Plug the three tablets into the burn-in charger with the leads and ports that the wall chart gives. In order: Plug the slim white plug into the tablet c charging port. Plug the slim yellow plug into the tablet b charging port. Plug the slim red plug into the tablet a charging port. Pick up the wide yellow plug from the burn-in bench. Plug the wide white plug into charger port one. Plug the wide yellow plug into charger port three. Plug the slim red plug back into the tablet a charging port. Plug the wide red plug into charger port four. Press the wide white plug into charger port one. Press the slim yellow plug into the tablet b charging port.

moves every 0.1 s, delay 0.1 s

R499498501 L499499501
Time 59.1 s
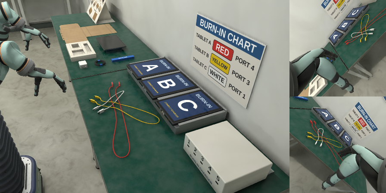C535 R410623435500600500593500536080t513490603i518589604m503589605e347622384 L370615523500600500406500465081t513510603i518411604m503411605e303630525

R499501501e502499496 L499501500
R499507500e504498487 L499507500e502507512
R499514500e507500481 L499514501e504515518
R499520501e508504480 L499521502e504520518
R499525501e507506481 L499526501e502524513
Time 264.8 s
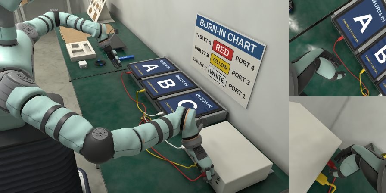C535 R548663373512599508541502409027t512520604i518559606m504559605e468610354 L467643530559543432510412454020t512477605i518444606m503444606e376597578

R497474499e494494510 L497474499e500478496
R498476499e495494513 L499476500e502478495
R499480501499500500500e496495516 L500480500e502480495
R500488501e496497518 L500488500e502484496
R499497501e496505515 L500496500500500501500
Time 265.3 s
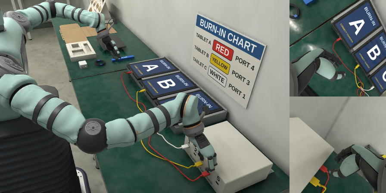C535 R548650373512599508541502409026t512520604i518558605m504559605e465607359 L466630530560542432510412454020t512477605i518444606m503444606e374584576

R499501500500500500500
L499500500
hold
hold
R495496505
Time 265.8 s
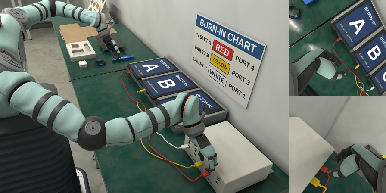C535 R548651373512599508541502409026t512520604i518558605m504559605e464608363 L466630530559543432511412454020t512477605i518444606m503444606e375582575

R492497510
R491498514
R490498517
R489498520
R488498522500501500500
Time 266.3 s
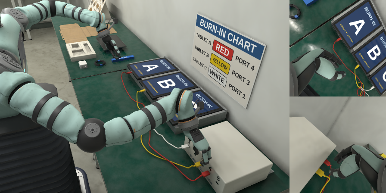C535 R544651380513599508541502409026t512520604i518558605m504559605e463610363 L466630530559543432511412454020t512477605i518444606m503444606e375582575

R487499523
R487499524499500500500
R487501524
R488504523500500499500
R491505520
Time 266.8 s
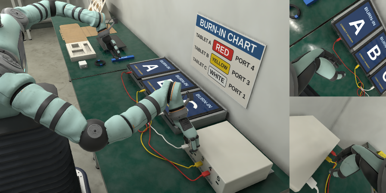C535 R538652393513599507541501409026t512520604i518558605m504559605e463615368 L466630530559543432511412454020t512477605i518444606m503444606e375582575

R493506518500501500500
R494508515
R495509513
R497510510
R498511507500500499500
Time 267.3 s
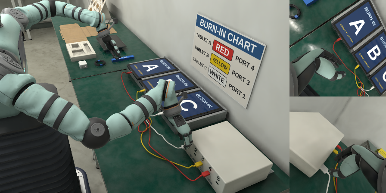C535 R535657403514599507540501408026t512520604i518558605m504559605e462619374 L466630530559543432511412454020t512477605i518444606m503444606e375582575

R498511504
R499510502
R499508501
R499507500499501500500
R500506500
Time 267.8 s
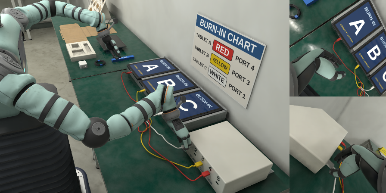C535 R535663404514599506539500408026t512520604i518558605m504559605e462620376 L466630530559543432511412454020t512477605i518444606m503444606e375582575

R500504500500500499500
hold
R499499499
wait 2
R499499499t500502500i500498500m500498500
R498500499t500504500i500495500m500496500
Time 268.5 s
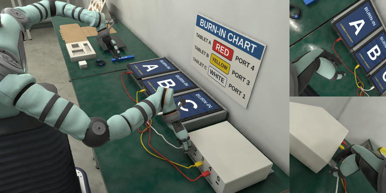C535 R535665405515599506539499408026t512520604i518558605m504559605e462621377 L466630530559543432511412454020t512477605i518444606m503444606e375582575

Rt500504500m500496500
Rt500504500i500495500m500496500
Rt500504500i500495500m500496500
Ri500495500m500496500
Rt500504500i500500499m500496500
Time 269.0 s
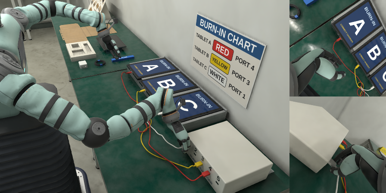C535 R535666404515599506539499408016t513525604i518553606m504554605e461621377 L466630530559543432511412454020t512477605i518444606m503444606e375582575

Rt500499500i500501499m500496500
Rm500496501
Rm500495500
Ri500501500m500495500
Rm500494499
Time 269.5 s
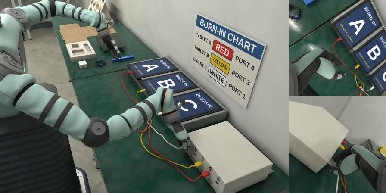C535 R535666404515599506539499408013t513524605i518553605m504548606e461621377 L466630530559543432511412454020t512477605i518444606m503444606e375582575

Rt501507499i500497500m500498499
R500498499t501514496i500492498m500497497
R502498499t502517495i500490497m500496497
R503498498t502518494i499490497m500494497
R503498499t503520492i499488496m501493497
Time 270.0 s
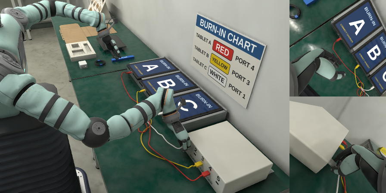C535 R535666404515599506539499408009t512527604i518552605m503546605e462621377 L466630530559543432510412454020t512477605i518444606m503444606e375582575

R503498500t504524490i499487495m501492496
R504499501t505527488i499484493m501490495
R505498503t506529486i499482492m501488494
R504498503t507532484i500480491m501487494
R504498504
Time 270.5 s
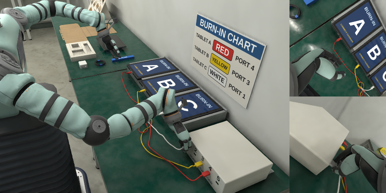C535 R536666404515599505539499408007t509528604i514550604m503546605e462620379 L466630530559543432510412454020t512477605i518444606m503444606e375582575

R505498504
Rt508533483i503479491m504487493
R504498504
hold
hold
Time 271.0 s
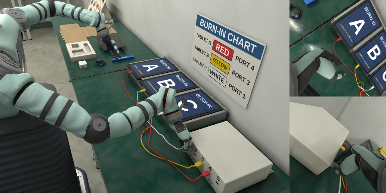C535 R537666404515599505539499408007t508529604i516551605m500546606e463620380 L466630530559543432510412454020t512477605i518444606m503444606e375582575

hold
R505498504
R506498505
hold
R506498505
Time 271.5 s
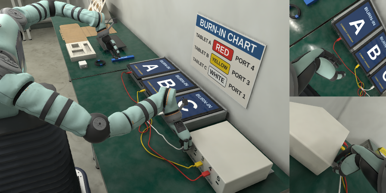C535 R537666405515599505538499408007t507529603i517551605m500546606e463619380 L466630530559543432510412454020t512477605i518444606m503444606e375582575

R505498504
R503499503
R501499502
R500498501
R498498500
R497498499
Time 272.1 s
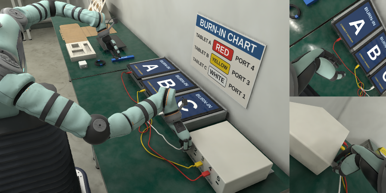C535 R537666404515599505539499408007t508529604i517551605m500546606e462620379 L466630530559543432511412454020t512477605i518444606m503444606e375582575

R496499498
R496498497
R495498497e501499496
R495498497
hold
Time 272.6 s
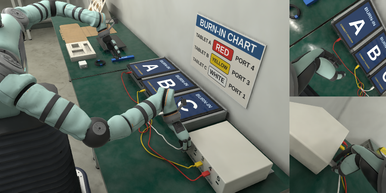C535 R536666404515599506539499408007t511529604i518551605m501545605e462621377 L466630531559543432511412454020t512477605i518444606m503444606e375582575

R496498497
hold
hold
R498499498t505533484i499478490 L501504497499500499500
R499499498t504525490i499485494m503492496 L504509496497500499500
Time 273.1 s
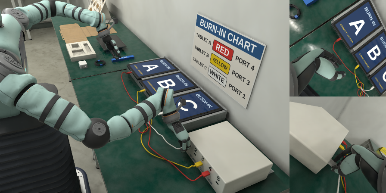C535 R535666404515599506539499408007t512528604i518551605m501545605e461621376 L466630530559543432511412454020t512477605i518444606m503444606e375582575

R500497498t502506498i500498499m502503499 L506512494495500499500
R499496498t501493500i501507500m502513500 L507514494495501499500
R498492499t501492500i500508500m501513500 L507516493495501499500
R498487499t501491500i500508500m501511500 L508517492495500499500
R496484497t501495500i500504500m501504500 L509518492495500499500
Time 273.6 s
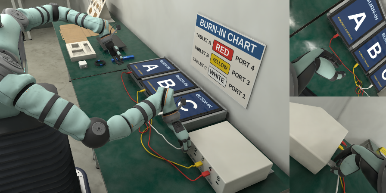C535 R535664404515599506539499408019t512524604i518556605m503555605e462620376 L470638527559536427509408462020t512477605i518444606m503444606e378589574

R494482496t500499500i500501500m500501500 L510519493494500499500
R491484494i500499500 L511519492494500499500
R489487493 L511519491494500498500
R487488491500498500500 L512519491493500498500
R485489488500495501500 L512519491493500499500
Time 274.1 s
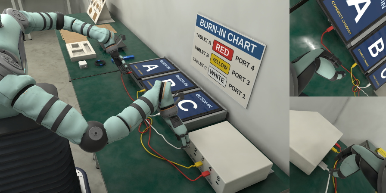C535 R532657402515599506539499408026t513520604i518559605m503559605e460621372 L476649523559526423507404473020t512477605i518444606m503444606e383599570

R484490487500495501500e493500478 L512518490494500499500
R483492486500495500500 L512517490494500498500
R482494484500495500500 L512516490494501498500
R481494484500496501500 L512515490494500499500
R480495485500496501500 L511513490495500499500
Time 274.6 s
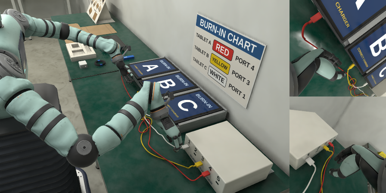C535 R522652393515599508548500413026t513520604i518559605m503559605e453622357 L484660517558513420504401486020t512477605i518444606m503444606e390613562

R480496485500496500500 L510512491496500499500
R480497484500496500500 L509510491
R480497484500496501500 L508507491
R481498484500496501500 L507505491
R482498485500496500500 L506504491
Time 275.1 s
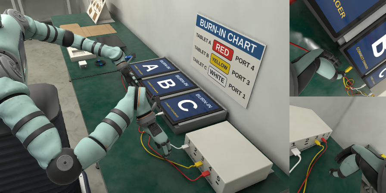C535 R513651386514599509555500416026t513520604i518559605m503559605e446622346 L490666512558509419503400491020t512477605i518444606m503444606e394618556

R483498486500497500500 L505502493
R484498486500497501500 L505501493
R484499487500497501500 L505501492
R484499488499497500500 L504500490
R486498489499497500500 L503499491
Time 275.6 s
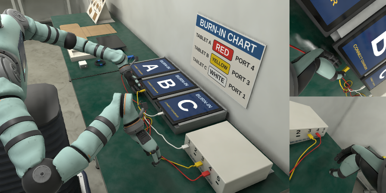C535 R504651378513599510560500420026t513520604i518559605m503559605e437619336 L493668507558509419503400491020t512477605i518444606m503444606e398620552

R487498490500497501500 L503499493
R487498490500498500500 L502499494
R489498491500498500500 L501498496
R493498496
hold
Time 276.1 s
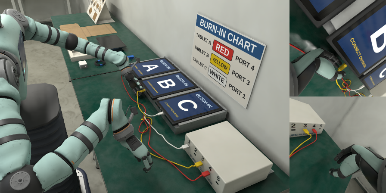C535 R497651372513599510564500423026t513520604i518559605m503559605e429615329 L495669503558509419503400491020t512477605i518444606m503444606e401620550

hold
R499499500
hold
hold
hold
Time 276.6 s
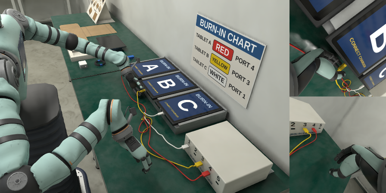C535 R496651372512599510565500424026t513520604i518559605m503559605e429615328 L495668503558509419503400491020t512477605i518444606m503444606e401620550

hold
L498498501
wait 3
Lt501494500i500506500m500506500
hold
Lt500494500i500506500m500506500
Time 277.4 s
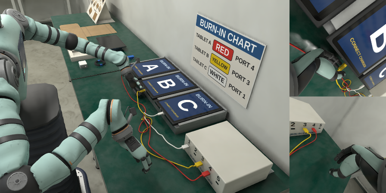C535 R496651372512599510565500424026t513520604i518559605m503559605e429615328 L495668504558509419503400491015t512475605i518447606m503447606e400620550

Lt500495500i500506500m500506500
Lt500495500i500506500m500506500
Lt500495500m500506500
Lt500499500i500503499m501502499
Lt501487495i499511496m501505497
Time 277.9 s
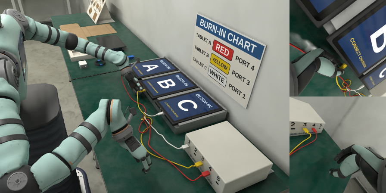C535 R496651372512599510565500424026t513520604i518559605m503559605e429615328 L495668504558509419503400491004t513469605i518453606m503454606e400620550

Lt503474487i498518491m501509494
Lt505467480i498523487m501512493
Lt504468481
Lt504469482
hold
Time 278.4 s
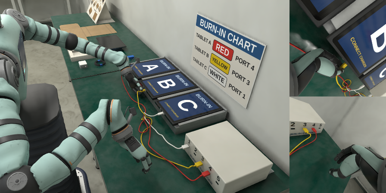C535 R496651372512599510565500424026t513520604i518559605m503559605e429615328 L495669503558509419503400491000t514467604i519454606m507454605e400620550

hold
L500498502500501500500
L500498503500503500500
L500498503500503499500
L500499503500503499500
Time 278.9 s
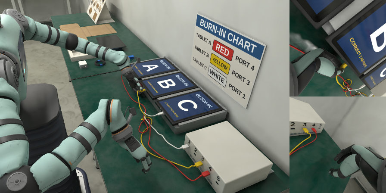C535 R496651372512599510565500424026t513520604i518559605m503559605e429615328 L495668504556509417503400491000t514467604i518454605m508454605e401620550

L501499503500503500500
R499498501 L501499503500502500500t505469482i498522488m497513493
L502499504
L503499504
L503499504500500500500t506468482i498524488m503512494
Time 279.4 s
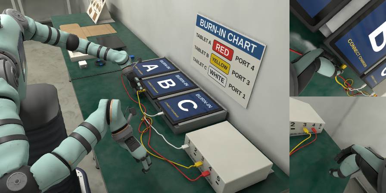C535 R496651372512599510565500424026t513520604i518559605m503559605e429615328 L496669505552509415503400491000t511467604i517454605m501455605e402620548

L503498503
L504498503
L504498504
hold
L504497503
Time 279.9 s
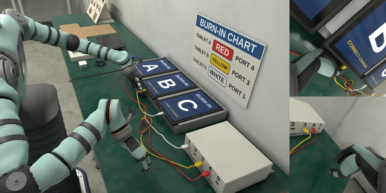C535 R496650372512599510565500424026t513520604i518559605m503559605e429615328 L496669505552510415503400491000t510467604i518455606m508454606e403620547

hold
hold
L504496504
L504495504
hold
L503496503
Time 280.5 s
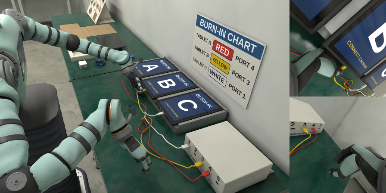C535 R496650372512599510565500424026t513520604i518559605m503559605e429615328 L496669505552510415503400491000t509467604i518455606m508454606e404620547

L502497502
L500497501
L498497500
L497498500
L496498499
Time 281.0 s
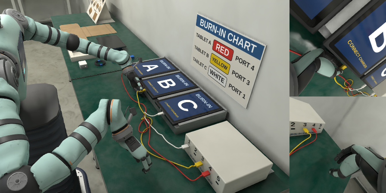C535 R496651372512599510565500424026t513520604i518559605m503559605e429615328 L496669505552510415503400491000t510467604i518455606m508454606e403620548

L496498499
hold
Lt505468482i497524487
hold
hold
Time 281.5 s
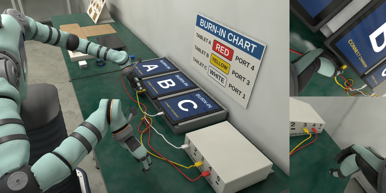C535 R496651372512599510565500424026t513520604i518559605m503559605e429615328 L495669504552509415503400491000t511467604i518455606m508454606e402620549

Lt503475488i498518491m496511495
Lt501491497i499506498m498504499
L498497501t500501500i500499500m501500500
L497498503t501501500i501499500m503499500
L495498506t501502499i500499499m502498499
L493498510i500498499m501498499
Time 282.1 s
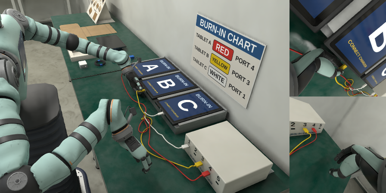C535 R496651372512599510565500424026t513520604i518559605m503559605e429615328 L495669505552509415503400491004t511469604i518453606m508452607e401620549

L491497511t501505500i500493499m500495499
L489496511t501507501i500491500m498493500
L488492509500499500500m498495499
L489489507500498500500i499496500m497498499
L489487504499498500500
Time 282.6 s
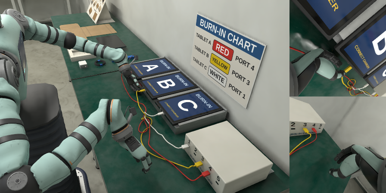C535 R496651372512599510565500424026t513520604i518559605m503559605e429615328 L490667510553510416503400491017t512475604i518445605m507445606e396619554

L489485503499498500500m498500500
L489484502500498500500m498500500
L489484500
L490485500500499499500
L491486500
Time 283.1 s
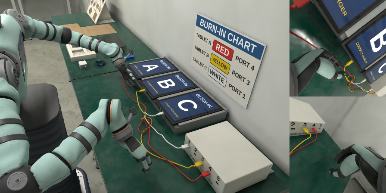C535 R496651372512599510565500424026t513520604i518559605m503559605e429615328 L485659512557510418503400491020t512477605i518444605m504445605e389614562

L492488499499499500500
L493490498
hold
L498497499500500500500
hold
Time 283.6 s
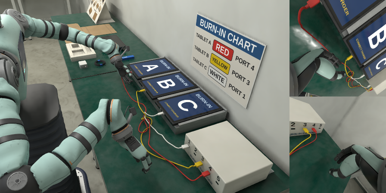C535 R496651372512599510565500424026t513520604i518559605m503559605e429615328 L482655511558509419503400491020t512477605i518444605m504445605e387612564

L499499500
Rt500497500i500503500m500503500 L499498500t500503500i500498500m500497500
R499495499t500491500i500509500m500509500 L497493501501500500500t500509500i500492500m500491500
R499493498t500486500i500514500m500514500 L494489502502500500500t500514500i500487500m500486500
R499491498t500483500i500517500m500517500 L492486502502500501500t501517500i500483500m500483500
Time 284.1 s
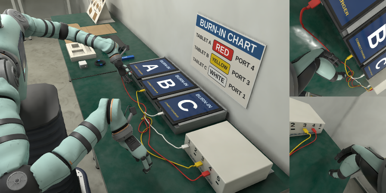C535 R496649371512599510565500424041t512513604i518566605m503567605e429614328 L481653512558510419504401490034t512484605i518437605m504437605e386609565

R498490498t500485500i500514500m500514500 L490484502502500501500t501518500i500482500m500483500
R498489498 L487483504503500501500m500488500
R499488497 L484483505504500501500
R499486497 L481482506503501502500
R498486497 L478482507503501502500
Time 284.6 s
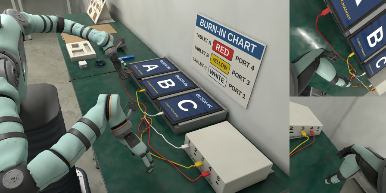C535 R496644370512599510565500424070t512498604i518580605m503580606e429611327 L474645514558516420506401484069t513501605i518420605m503420605e383603569

R498487497 L475483509504500501500
R498487497 L472484509504501501500
R497487497 L470485510503501502500
R498487497 L470486510503500502500
R499489498 L471488510503501501500
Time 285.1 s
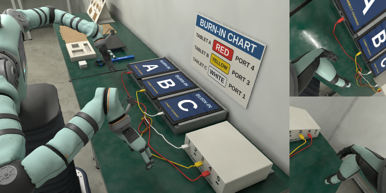C535 R495638369512599510565500424070t512498604i518580605m503581605e429606325 L460637519558523422509403478070t513502605i518419605m503420605e371591575

R499489498 L472490509502501501500
R499490497 L475492508502501501500
R499493497 L479493507502501501500
L488495504501500501500
hold
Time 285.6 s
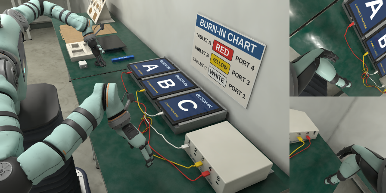C535 R495634367512599510565500424070t512498604i518580605m503581605e429602323 L447633524557528423510404473070t513502605i518419605m503420605e358581577

hold
hold
R499498500 L499499500
hold
hold
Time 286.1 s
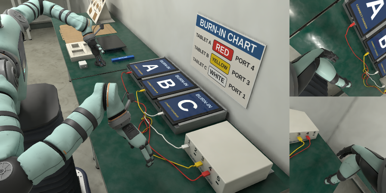C535 R496634367512599510565500424070t512498604i518580605m503581605e430602323 L447633524557528423511404473070t513502605i518419605m503420605e358580577

hold
hold
hold
hold
hold
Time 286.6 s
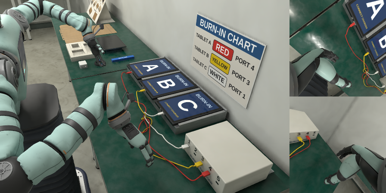C535 R496634367512599510565500424070t512498604i518580605m503581605e430602323 L447633524557528423511404473070t513502605i518419605m503420605e358581577

done
